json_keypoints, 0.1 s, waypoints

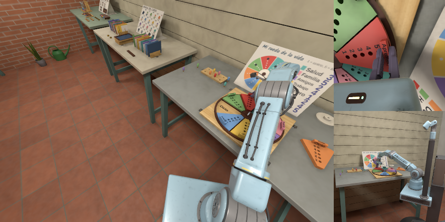R 701 -240 909, 12 33 -94, 94 -34 0, 11. Base. Camera 17 197 1448, 64 11 -76, 16 -99 0
{"arm": {"points": [687.6, -279.3, 1020.9, 686.8, -234.3, 908.6, 716.1, -244.9, 908.4]}, "base": [0.0, 0.0, 0.000]}

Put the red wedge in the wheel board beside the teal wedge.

{"arm": {"points": [688.0, -279.2, 1014.6, 692.3, -237.0, 901.9, 711.1, -243.8, 901.9]}, "base": [-0.3, -0.2, 0.000]}
